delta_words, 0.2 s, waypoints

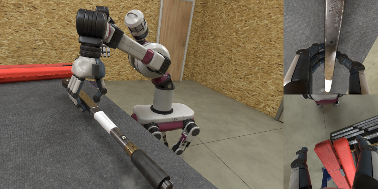R -238 126 1058, 2 100 1, 32 0 -95, 126, tips 0 -75 145, 23 74 147, 0 74 147, -23 74 147. L -157 214 467, -8 99 -6, 79 10 61, 22, tips 0 21 144, 23 -19 146, 0 -19 147, -23 -19 147. Camera 447, 3 34 94, 100 -8 0

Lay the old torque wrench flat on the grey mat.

R right 1 away 1 tipaway 0 L right 2 up 6 away 2 tipaway 0 close 16t500479491i500510496m500511496r500511496
